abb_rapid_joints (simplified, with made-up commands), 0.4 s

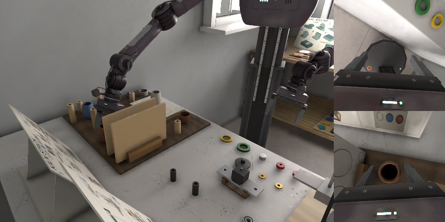R joints 46 46 -69 35 -30 1 76, 606 -528 772, 50 -5 -87, -11 -99 -1, 76. L joints -42 32 -27 124 -4 -56 49, 214 115 789, 22 -19 -96, 5 -98 20, 110. Torso joints 817. Base. Camera 1228 82 1322, -78 -40 -49, -45 89 -1
T_ROB_R: MoveAbsJ [45.9,46.0,-68.5,34.6,-29.7,1.2,76.0], v10, fine, tool0;
T_ROB_R: g_MoveTo 75.8;
T_ROB_L: MoveAbsJ [-42.0,31.8,-27.0,124.0,-4.1,-56.3,48.9], v10, fine, tool0;
T_ROB_L: g_MoveTo 110.0;
Set_torso [817.1];
Set_base [0.0,0.0,0.0];

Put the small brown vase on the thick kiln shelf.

T_ROB_R: MoveAbsJ [46.0,42.9,-69.1,29.0,-28.5,3.2,74.6], v60, fine, tool0;
T_ROB_L: MoveAbsJ [-42.0,31.9,-27.1,124.0,-4.0,-56.3,48.9], v10, fine, tool0;
